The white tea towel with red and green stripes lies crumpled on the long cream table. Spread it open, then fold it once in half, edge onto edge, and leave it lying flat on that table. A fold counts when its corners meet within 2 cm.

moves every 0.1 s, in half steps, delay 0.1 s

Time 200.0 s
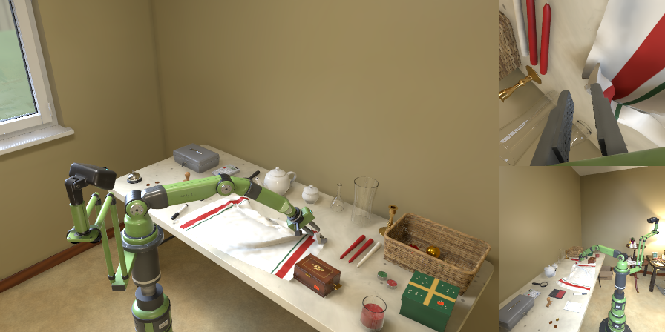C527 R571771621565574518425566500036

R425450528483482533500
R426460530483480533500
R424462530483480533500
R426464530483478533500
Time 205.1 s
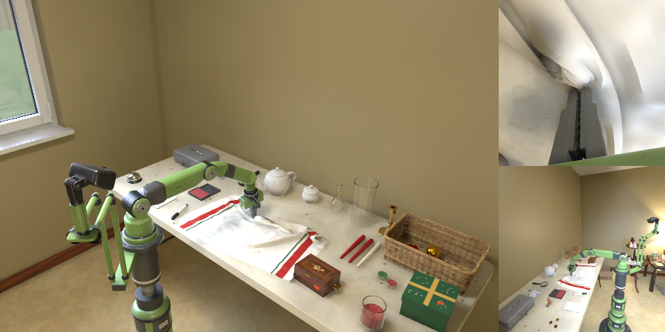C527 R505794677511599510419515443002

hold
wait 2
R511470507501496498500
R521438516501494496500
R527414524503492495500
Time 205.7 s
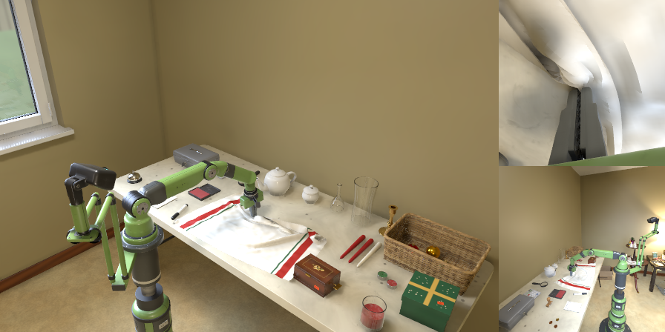C527 R506791678512599510420516442002

R523412524503492495500
R521414522503492495500
R519420522503492497500
R513448514
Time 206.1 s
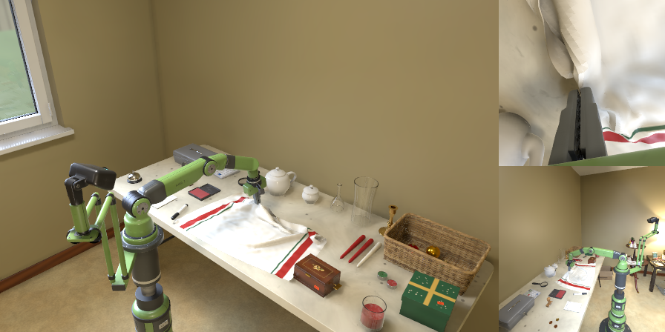C527 R510774682515598513424520438002

R505480505501498498500
hold
hold
hold
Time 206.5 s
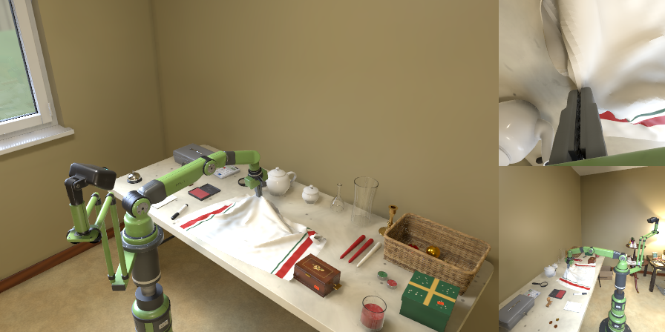C527 R512769684515598514425521437002

hold
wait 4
R503500503502498499500
R520510520509496490500
R538522537516494479500
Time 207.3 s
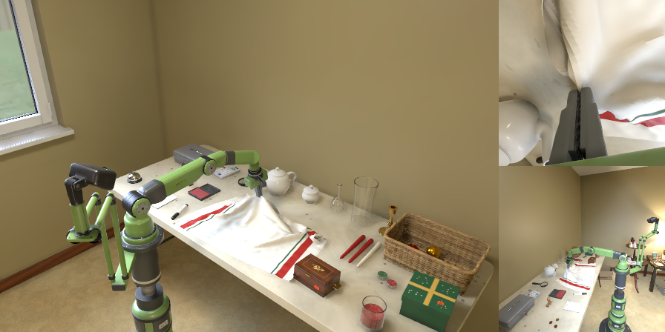C527 R512769684516598515426522437002

R545532549521492475500
R545534551524490473500
R538540543522492473500
R532546535521494475500
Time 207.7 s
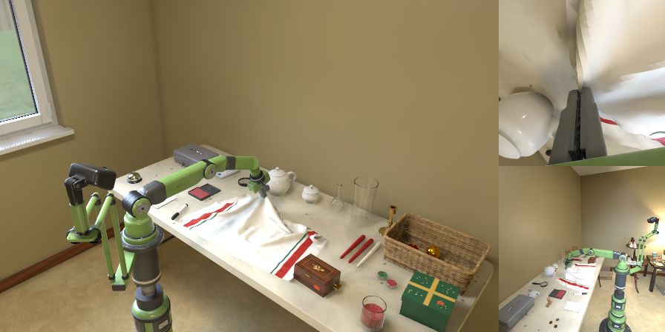C527 R520775693530591529434542437002

R526554527518494478500
R523556523516494479500
R520556520515496481500
R518554517515496483500
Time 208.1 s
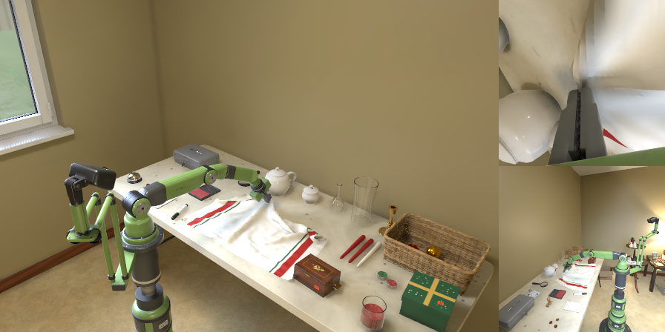C527 R525786698542581540444558441002

R512534511509498488500
R505514503
hold
hold
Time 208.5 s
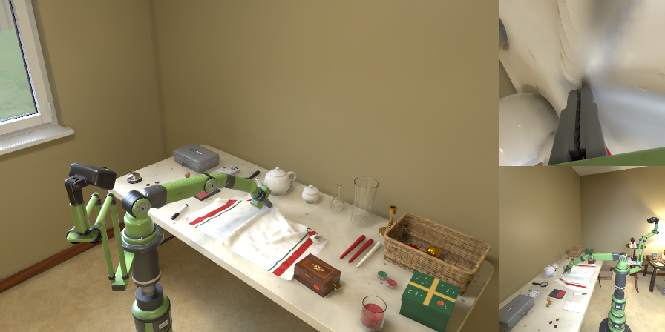C527 R527792700547576545449565444002

hold
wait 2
R499502502
hold
hold
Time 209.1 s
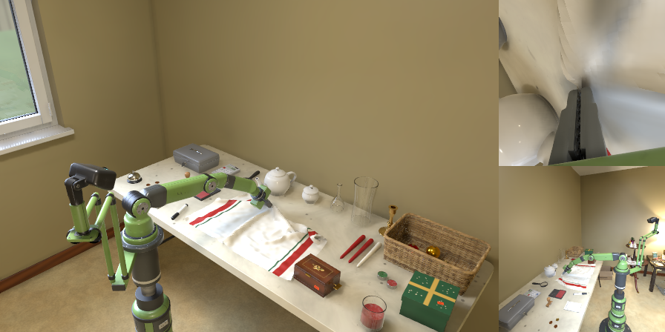C527 R527792700547576545449565444002

hold
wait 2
R497472495
R492444490501500498500
R489420487
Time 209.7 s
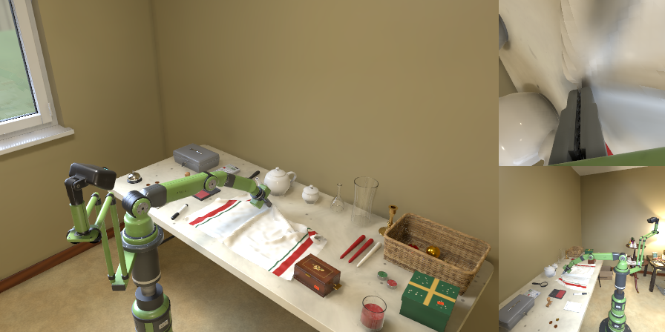C527 R526787699547576545449565444002

R487428486
R492450492
R497480497500500500500
hold
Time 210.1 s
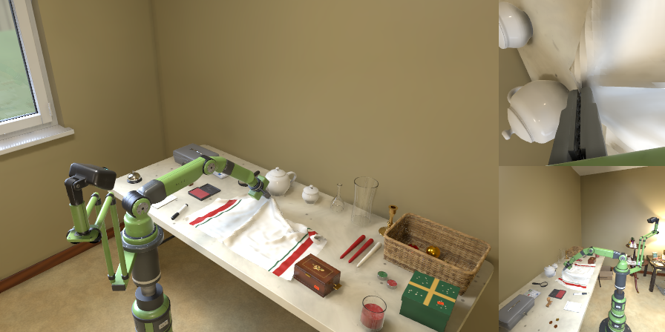C527 R525777697547576545449565444002

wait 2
R500498500
R501500498
R523506481499504502500
R552514458498512506500
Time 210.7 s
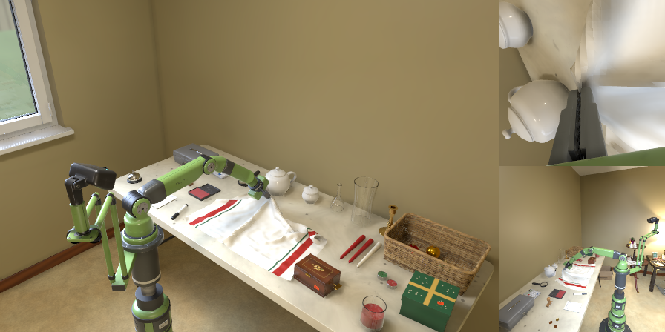C527 R526777696547576545449565444002

R567522443500516508500
R562528444500516506500
R549536453499512504500
R534542465500508500500
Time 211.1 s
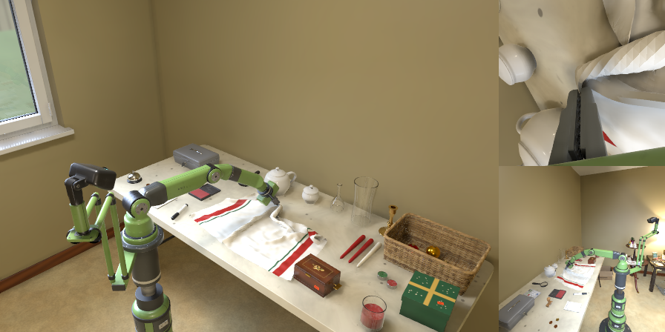C527 R538782686548578540441562449002

R524548473501506498500
R518550478501506496500
R513538483
R506518491
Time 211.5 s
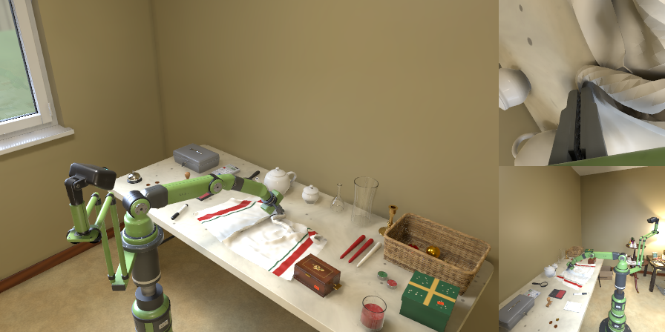C527 R542792681551577538440563452002

R502504499
hold
hold
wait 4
R502502499500500500522
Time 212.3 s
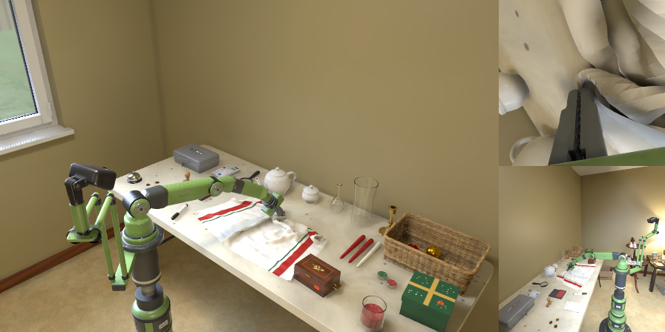C527 R542792681551577538440563452002

R503498497
R498470493
R487440488498498501500
R471418484493494502537
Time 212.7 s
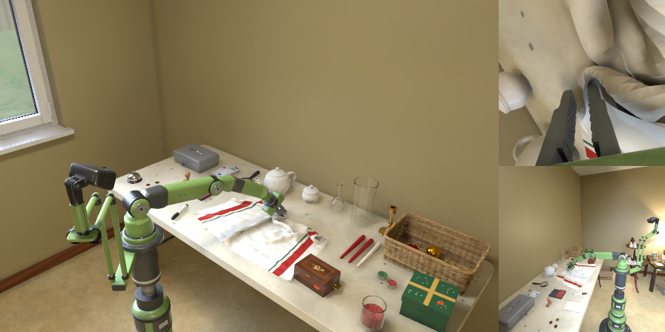C527 R542788680551577538440563452024

R453410482488484505500
R439420480481476508500
R433438480477472510500
R432454482477470510500
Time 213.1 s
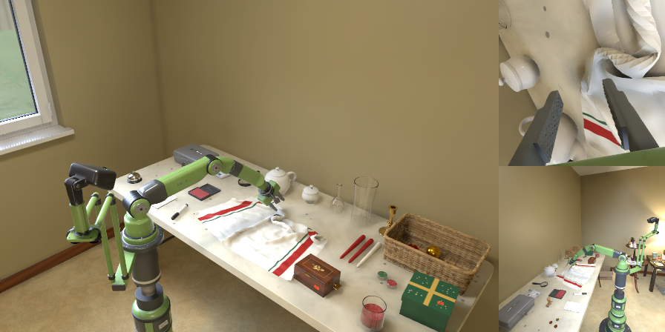C527 R533772677544582537444557439061

R432462484476468512500
R431464486474468512500
R431464486474468512500
R431464488475468510500
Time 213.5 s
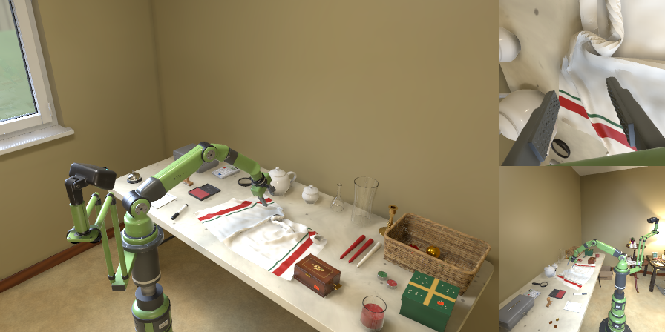C527 R519764673531590530456541421061

R429464488474468512500
R429464488474468512500
R429464488476468512500
R424466489477468510540
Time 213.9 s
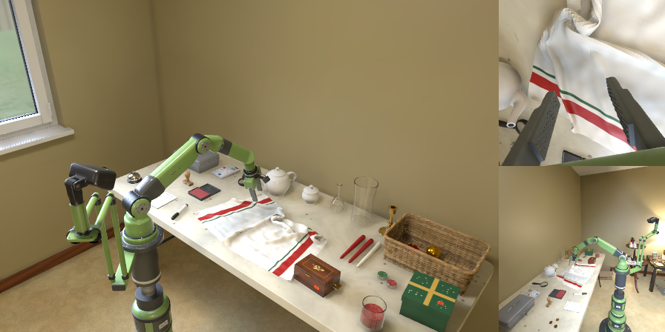C527 R506757671519596519472524407061

R418468489479466509500
R412472489481464508500
R408476488486462507500
R404478489490462506500
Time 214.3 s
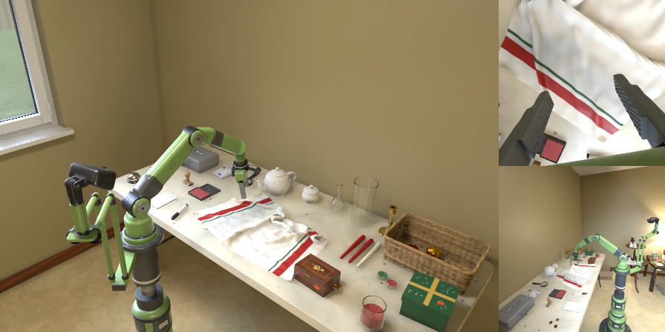C527 R489751668510599510494510401093

R404482487493462504500
R400484488493460504500
R400484488493460504500
R398482488490460506500
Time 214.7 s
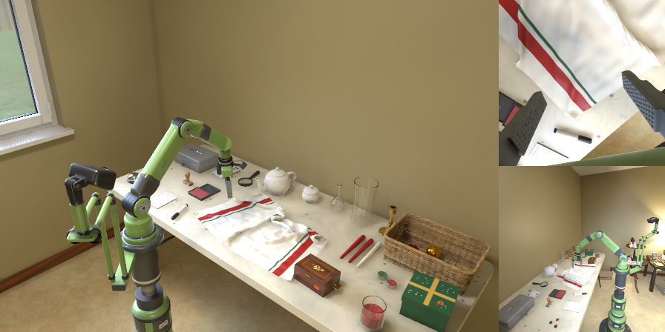C527 R470747666505600506521505402101

R400482486492460506500
R398482486493460504500
R401484484493462504500
R421488488493468504500
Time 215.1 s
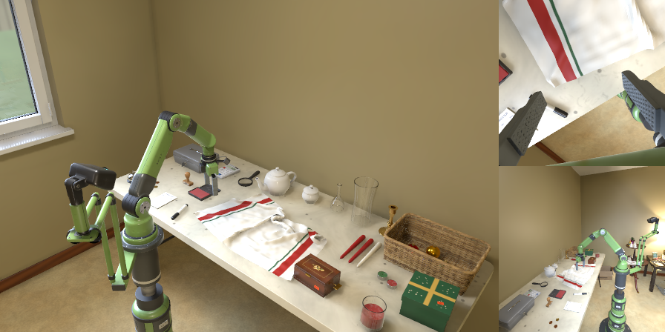C527 R450744663502600502547501412101

R458494493
R488498499
hold
hold
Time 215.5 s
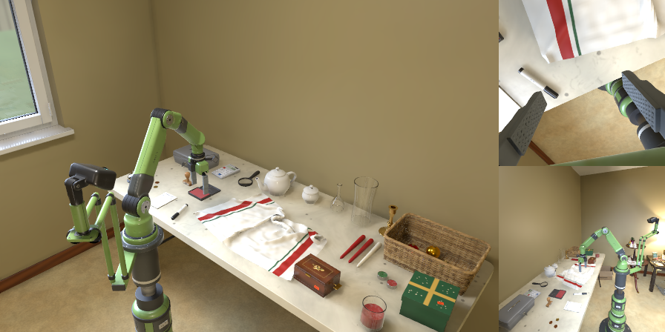C527 R442742662500600499556499417101

R511546497500500500490
R520590493
R523614490
R524610494
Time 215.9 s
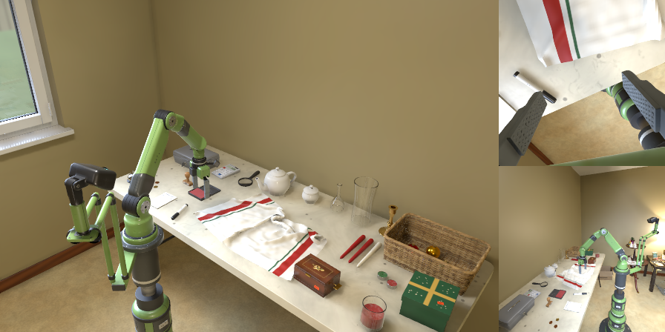C527 R444754661500600499556499417097

R522610493
R522608493
R522602493
R520594493
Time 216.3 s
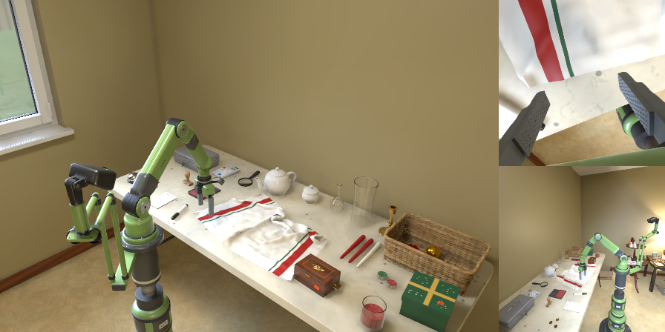C527 R449776660500600499556499417091

R514572495
R507552498
R502538501
R499532498
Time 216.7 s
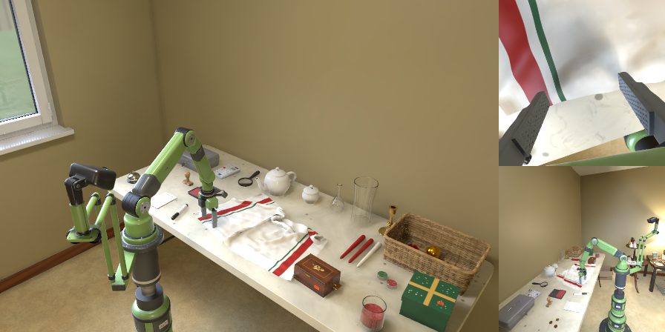C527 R451789659500600499556499417091

R482522483498492501500
R463510466495486503500
R451510452493482504500
R448510447492480506500
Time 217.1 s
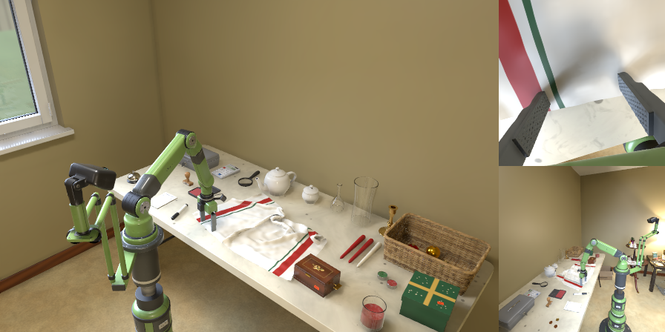C527 R447792656499600499561500420090

R448510447490480506500
R448510447488480505500
R448510445488480505500
R452510448488480505500
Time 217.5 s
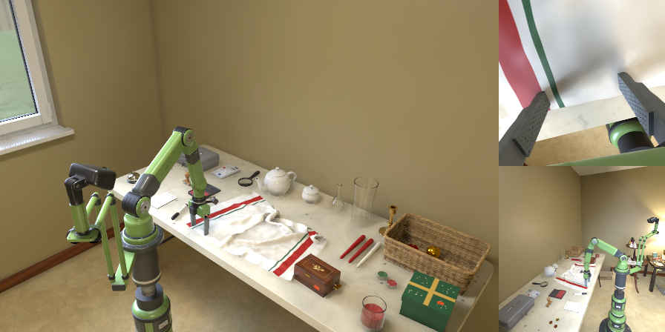C527 R438791647496600495571499429090

R466510462
R483510479
hold
hold
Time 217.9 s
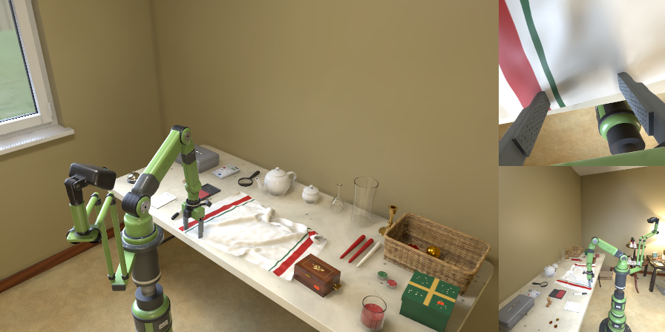C527 R433791642495600493575500434090

hold
R511470490499498496500
R528434487504498493500
R556428475506498493500
R574454455503498497500
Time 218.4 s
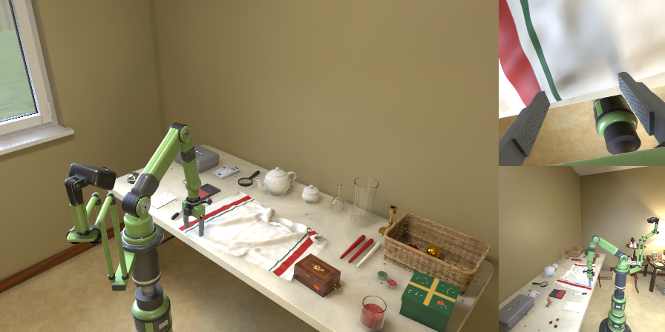C527 R437783640497600496575499434090

R585476442503498497500
R590482439503498497500
R593484437503498497500
R590484439
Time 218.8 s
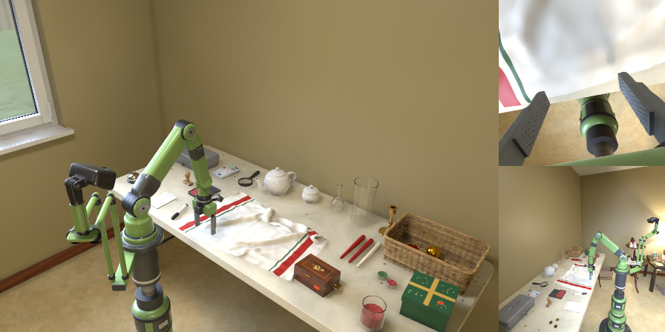C527 R454778629499600498576500435091

R590486439502500499500
R590492439
R591502437501498498500
R589512436
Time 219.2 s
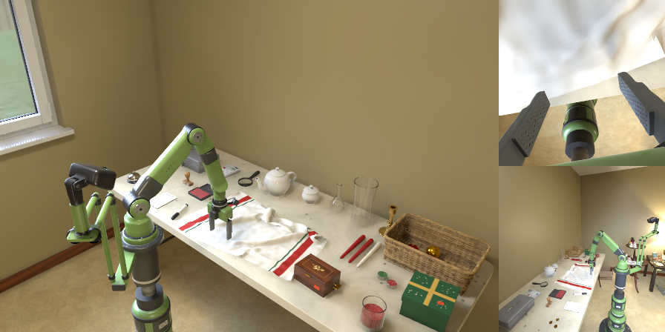C527 R472776617499600500576500435091

R588520438
R588524440
R588524438
R586524438501498498500
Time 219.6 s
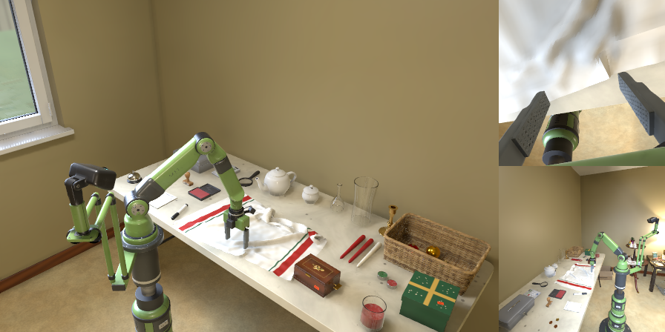C527 R489780605500600500577500436091

R588524438
R581526443
R553528462
R522534485
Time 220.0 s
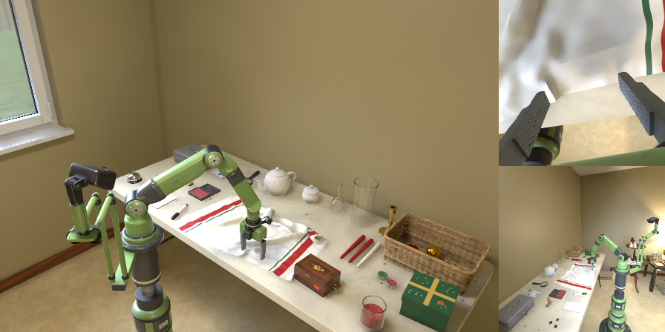C527 R504784594500600500578500437091

R504536499
R499534498
R487522486500502500500
R478508472500506500500
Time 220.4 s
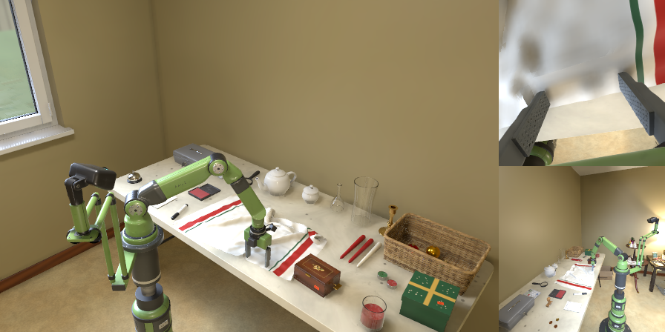C527 R507792592500600500578500437090

R469506461498508499500
R467506458498510499500
R467506458499508502500
R469506461499508502500
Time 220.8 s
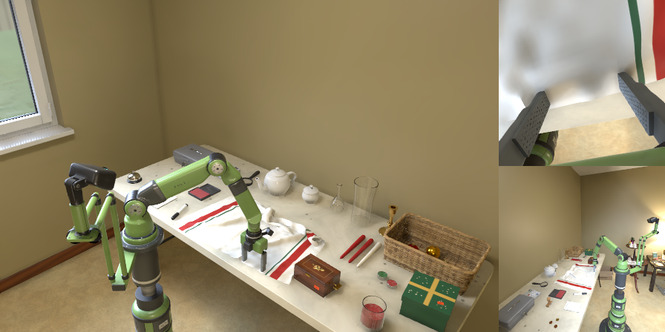C527 R502792585501600500574500433090

R478506474
hold
R495506497
hold
